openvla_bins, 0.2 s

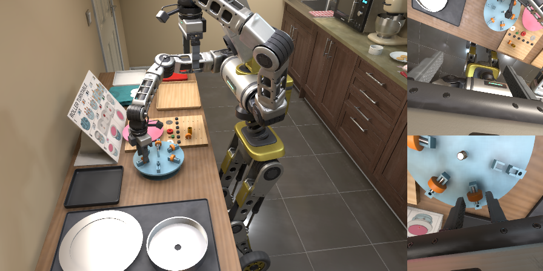R -251 83 1261, 0 80 60, 60 48 -64, 38. L -39 -243 939, 0 80 60, -27 -58 77, 110. Base. Camera 921, 0 -80 -60

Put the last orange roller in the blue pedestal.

137 100 120 128 109 113 88 128 128 128 128 128 128 255 128 128 128
